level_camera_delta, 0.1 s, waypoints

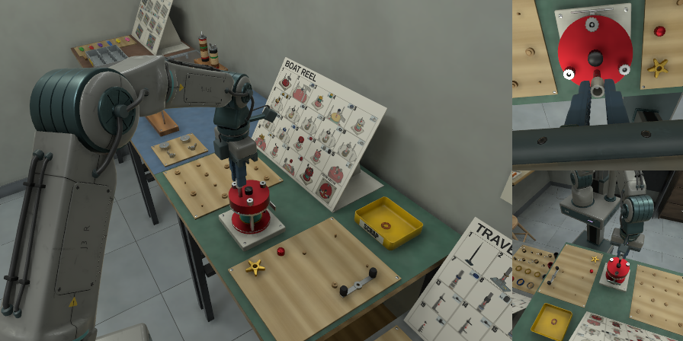R -71 567 714, 0 100 -1, 52 -1 -86, 15. Camera 731, -3 61 79, 100 5 0

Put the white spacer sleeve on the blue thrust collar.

R499525501500500500495
